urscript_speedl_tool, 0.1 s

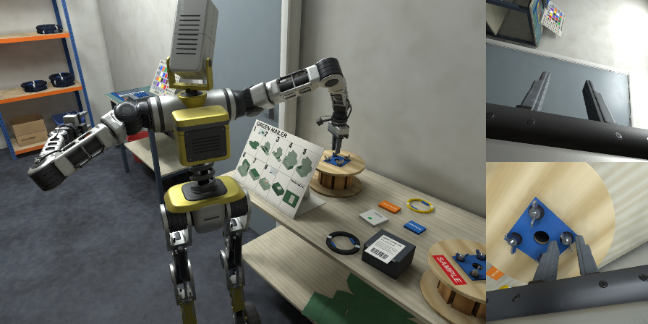R 403 662 1401, -1 100 0, -20 0 98, 26. L -685 491 1387, 7 0 100, 0 -100 0, 50. Base. Camera 1620, -1 46 89, 100 2 0

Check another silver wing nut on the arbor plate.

speedl(in_tool([0.003, 0.000, 0.049, 0.00, 0.00, 0.00]), a=5) # right
rq_move(195) # right
speedl(in_tool([0.000, 0.000, 0.000, 0.00, 0.00, 0.00]), a=5) # left
rq_move(139) # left
set_base([0.000, 0.000, 0.00])
